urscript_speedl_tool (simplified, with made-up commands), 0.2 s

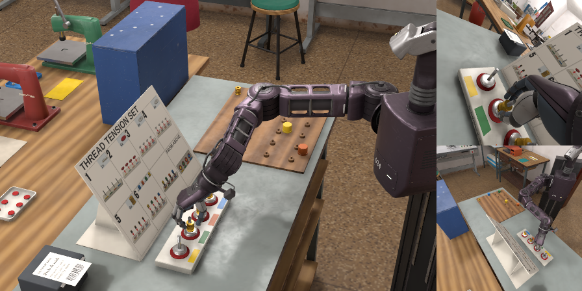R -87 1065 1204, 0 100 0, -98 0 -18, 24, tips 13 22 104, 19 58 105, 5 59 105, -8 36 48, -18 35 43. Base. Camera 1127, -1 57 82, 100 2 0

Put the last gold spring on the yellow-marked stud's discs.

speedl(in_tool([-0.003, 0.000, -0.001, 0.00, 0.00, 0.00]), a=5)
rq_move(150)
set_thumb([0.000, 0.000, 0.000])
set_index([0.000, -0.003, 0.005])
set_middle([0.000, -0.003, 0.005])
set_ring([0.000, -0.011, 0.018])
set_little([-0.004, 0.002, 0.017])
set_base([0.000, 0.000, 0.00])
